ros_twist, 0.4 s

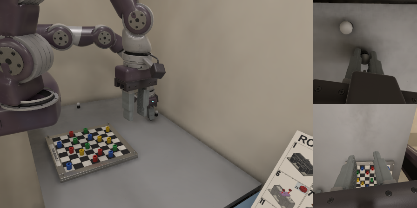R 279 -339 292, 0 0 -100, -99 -17 0, 34. L 615 83 22, 17 -3 -99, -18 -98 0, 18. Base. Camera 26 -783 533, 54 75 -39, 83 -56 7

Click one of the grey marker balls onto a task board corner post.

right_twist: {linear: {x: 0.000, y: 0.000, z: 0.000}, angular: {x: 0.00, y: 0.00, z: 0.00}}
right_gripper: {position: 0.034}
left_twist: {linear: {x: -0.004, y: -0.005, z: 0.046}, angular: {x: 0.00, y: 0.00, z: -0.03}}
left_gripper: {position: 0.000}
cmd_vel: {linear: {x: 0.000, y: 0.000}, angular: {z: 0.000}}
